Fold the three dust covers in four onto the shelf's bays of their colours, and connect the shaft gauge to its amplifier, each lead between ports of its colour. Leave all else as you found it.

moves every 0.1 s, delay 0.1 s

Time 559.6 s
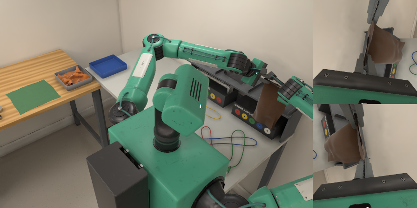C540 R641677485539554574545418536002e643643354 L629677505582554520455581463008e497648528

R516497515 L516498515
R516497514 L517497515e512500496
R517497515 L517497515e513499495
R517497515 L517497514
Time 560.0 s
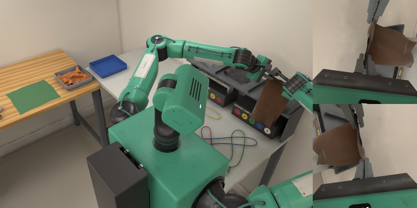C540 R648676493538554575545418536002e642643359 L636677512581554521455581463008e501649526

R517498514 L516498515
R517498514 L516498515
R517499514 L517499514
R517500513 L517501514
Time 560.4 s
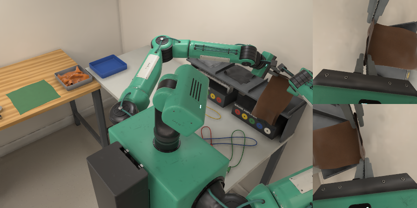C540 R656676500538554575545418536002e641645365 L643677519581554521455581463008e507649525

R518502513e496505518 L518501514
R517502514 L518501514
R517501513 L517501513
R515501511 L515501512500500499500e518504492
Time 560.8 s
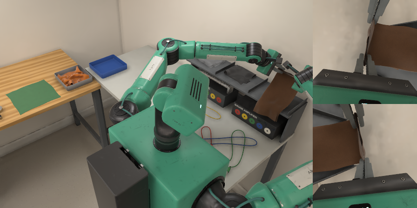C540 R663676506538554575545418536002e640647371 L651677525581554521455581463008e513651522

R512500508 L511500509e515502493
R507500505 L507499505e511504495
hold
hold
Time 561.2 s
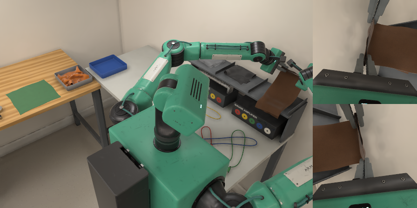C540 R669677511538554575545418536002e639649375 L657678530582554521456581463008e518652520

hold
hold
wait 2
L499499499
hold
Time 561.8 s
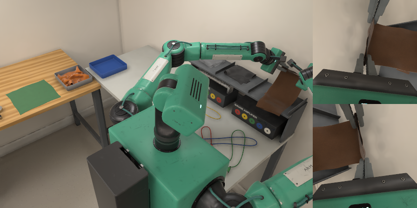C540 R669677511538554575545418536002e639649376 L657678530582554521456582463008e518652520

R499497499 L499497499
R500495500 L500495500
R501491501 L501491500
R501488501 L502488501
R502485501 L502485501
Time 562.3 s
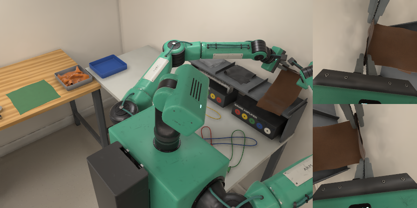C540 R670675511538554575545418536002e638649376 L657676531582554521456582463008e519652520

R503484501 L502485501
R503485501 L503485501
R503486501 L503486502
R502488501 L502488501
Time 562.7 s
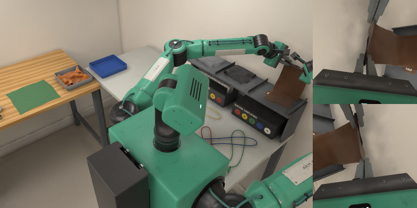C540 R671669512538554575544418536002e637647378 L659670532582554521456582463008e521650518

R501491500 L500491501
R499495500
R499497499 L499497499
hold
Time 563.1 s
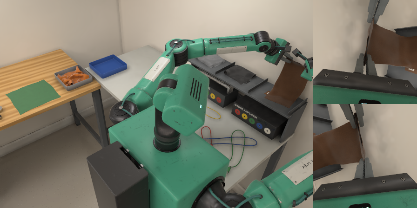C540 R672666513538554575544418536002e636647379 L659667532582554521456582463008e522649517

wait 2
L499499499
R498499498 L498498498
R496496497e498497501 L496496497
R492493494 L492493495
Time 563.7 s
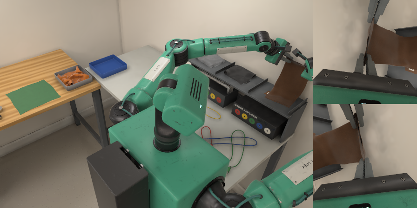C540 R672666513539554575544418536002e636646379 L659667532582554521456582463008e522649517

R487487491 L487488491
R483485488 L483484488e490490503
R482483487 L482483487e488488503
R481482487 L481484486
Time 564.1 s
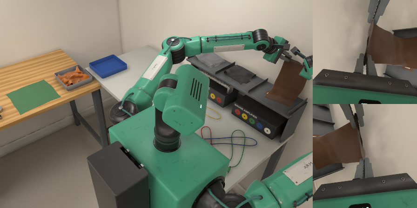C540 R668662510539554575544418536002e637642375 L655663529582554521456582463008e517646519

R481484488 L481485487
R481485488500501500500 L482485488500501500500
R482487489 L483486490500502500500
R481487489500501500500 L483488490
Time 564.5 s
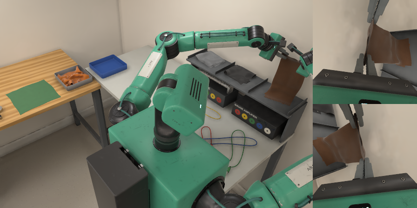C540 R660656505539554575545418536002e637637370 L648657524582554521456582463008e511642521

R481489489499502500500 L483488490500502500500
R481489489500502500500e496488496 L483489489500502501500
R482489489500502500500 L483489490500502501500
R483490489 L483490490500502500500e489495502
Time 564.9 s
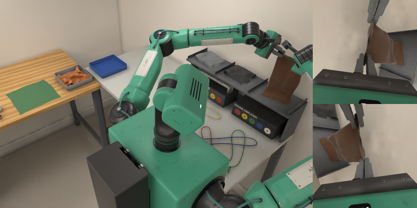C540 R653651500541554574545418535002e636632366 L641652520582554519455582464008e505640522

R483492490500501500500 L484492490500502500500
R484494491500501500500 L485495491
R485496491 L486496491500501500500
R486498491500501501500 L486497492
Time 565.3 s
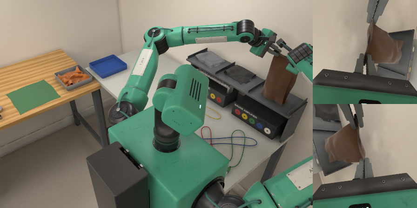C540 R646648496543553573546418534002e635629363 L634649517582554517454582465008e499638524

R486498491500501501500 L487498491500501500500
R488498492 L488498492500501500500
R490498494 L491499494
R493499496500501500500 L495499496
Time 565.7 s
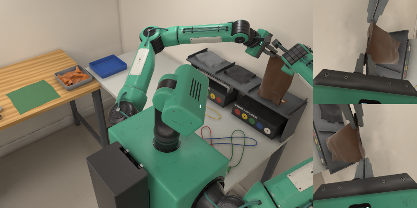C540 R640648493543554572547418533002e635627361 L629648514583554516454582466008e494638525

R497499498
hold
hold
L499499498
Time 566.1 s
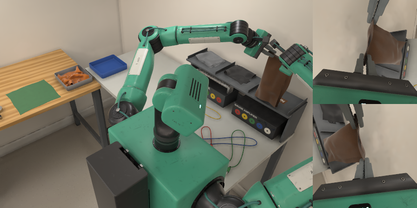C540 R639647492544554572547418533002e634627361 L628648513583554516453582466008e494638525

hold
hold
L499499498
hold
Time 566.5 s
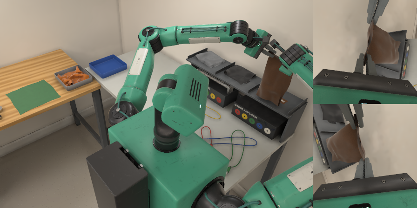C540 R639647492544554572547418533002e634627361 L628648513583554516453582466008e494638525

hold
hold
R501500500 L500500500
R503502502 L503501502500501500500
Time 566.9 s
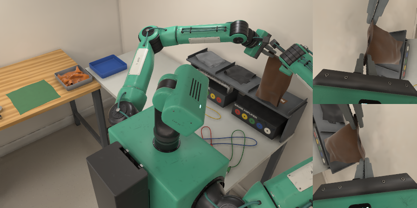C540 R639647492544554572547418533002e634627361 L628649513583554516453582466008e494638525

R505504505 L506504505
R508506507500501500500e499502510 L509506508500501500500e508504499
R510506508 L511506509
R511506509500501499500 L511506509500501500500
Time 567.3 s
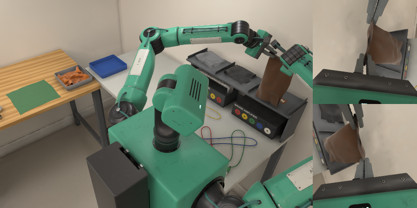C540 R641650495544554571547418533002e634628363 L630650515583554514453581466008e495639525

R511507508500501499500 L511506508
R511506509500501500500 L512506509500501499500
R512506509500501500500 L513506510
R512506509 L512506509501501500500
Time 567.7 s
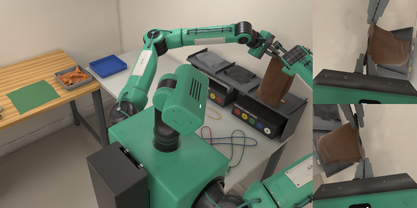C540 R646653499545554571547418532002e634630367 L636653520583554513452581467008e499642525

R512507508501501500500 L512506509
R511507507 L511507508
R510508507 L511509507e512506497
R510510508 L510510507e512506497
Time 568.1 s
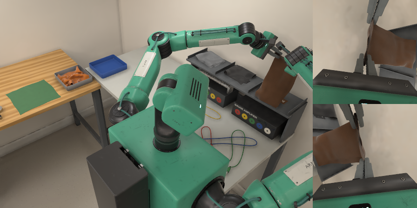C540 R651656503546554571548418531002e634633371 L641657524583554513452582468008e504644524

R510511508 L510509508e511509498
R510510507 L510510508e512510498
R510511507 L510511507e513509497
R511511507 L510511508e513510497
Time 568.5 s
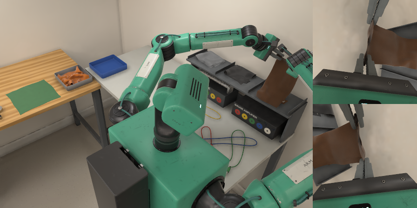C540 R656660507546554571548418531002e635636374 L646661528583554513452582468008e508647524

R510510506 L510510507e513510497
R508509506 L509509506e512507496
R506507504 L506507504
R504504502 L503503503
